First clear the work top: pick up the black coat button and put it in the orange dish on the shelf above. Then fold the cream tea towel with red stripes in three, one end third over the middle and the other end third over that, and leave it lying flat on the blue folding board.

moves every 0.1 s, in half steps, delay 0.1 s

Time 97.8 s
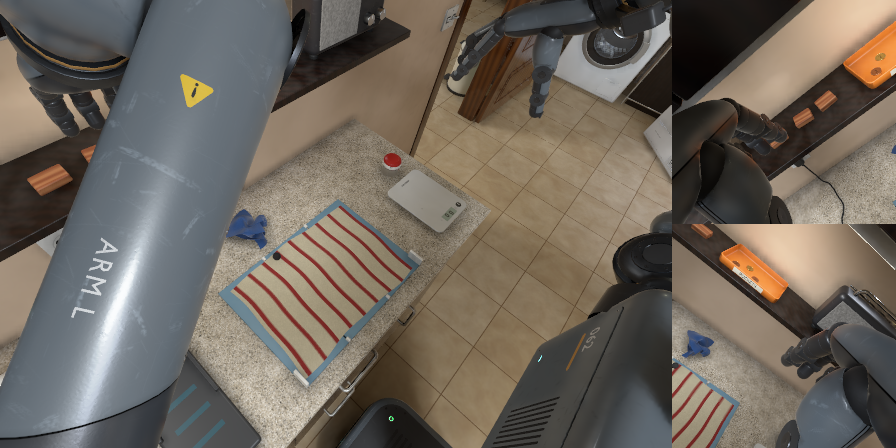C555 R564572360501600500427500568096t517487622i529606624m506607625r482607621e662566348 L458564314501600499573499432096t517513622i529394624m506393625r482393621e474565220

hold
R500504500e500504500 L500504500
R500514500e500514500 L500514500e500514500
R500528500e500528500 L500528500e500528500
R500542500e504534495 L500540500e499540498
R500552500e519520466 L500550500e498544497
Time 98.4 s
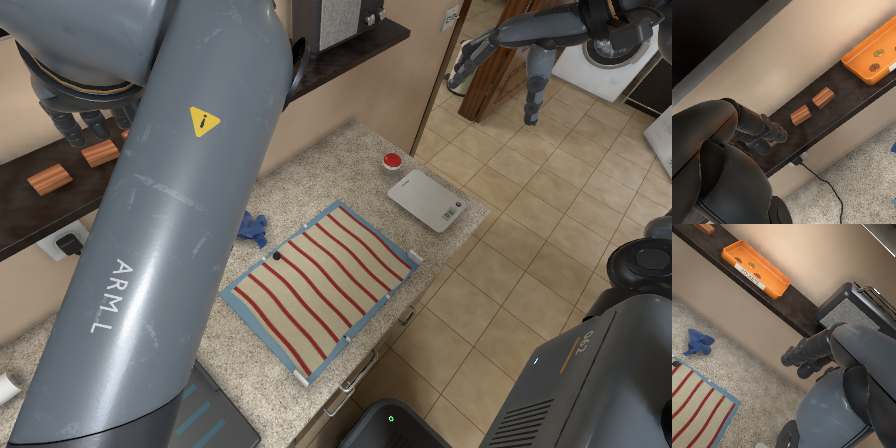C555 R563576360501600500427500568096t517487622i529606624m506607625r482607621e662569348 L458569314501600499573499432096t517513622i529394624m506393625r482393621e474568220

R502546499e515522471 L500548500e500542496
R502540499e505536492 L501542497e500540500
R501536497e498542501 L501538497e500540500
R500544500e502542499 L501542502e500544500
R499544503e502542499 L499542503e500542500
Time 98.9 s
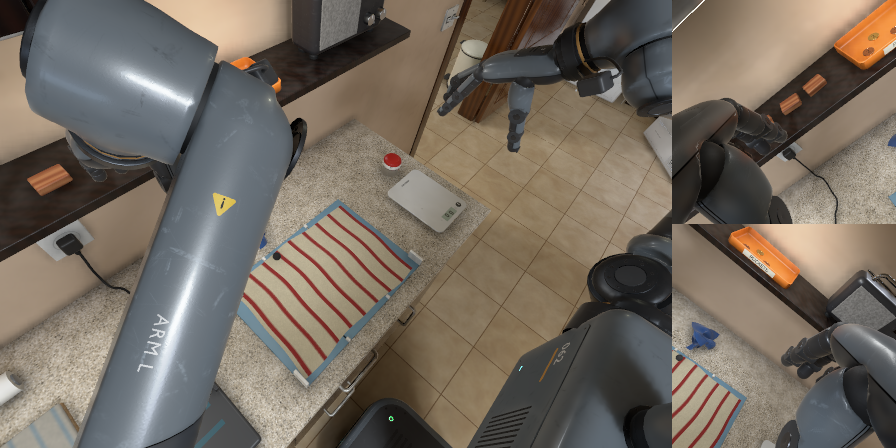C555 R564589359501600500427500568096t517487622i529606623m506607625r482607621e665577344 L458581313501600499573499432096t517513622i529394624m506393625r482393621e474579219

R501538502e498544504 L500540500e501540502
R502540499e498544501 L499542498e500542500
R501542497e500542500 L502542499e500544500
R500540500e499542503 L502538499e499542503
R500534500e495546510 L500534500e502538503
